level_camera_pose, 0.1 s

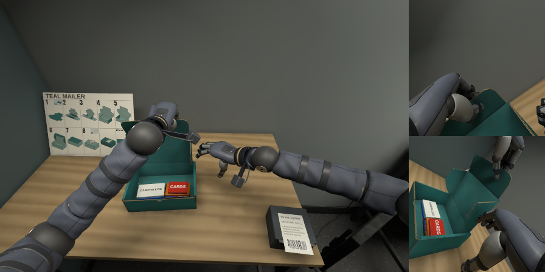R 18 507 447, -34 91 26, -72 -42 55, 88, tips 15 -5 124, 21 98 125, 4 99 125, -12 98 122, -27 98 106. L -99 361 500, 2 82 58, -9 57 -81, 0, tips 15 -39 124, 21 -51 126, 2 -49 125, -13 -48 121, -28 -49 109. Base. Camera 1520, 0 64 77, 100 0 0
R505627362466591526428458555088t500500500i500500500m500500500r500500500l500500500 L475590375502582558491557419000t500500500i500500500m500500500r500500500l500500500 B500500500

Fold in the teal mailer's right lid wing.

R505627362466591526428458555089i500501499l500501500 L475592374501575566492566426000t502460477i497526485m503511494r502509495l500502500
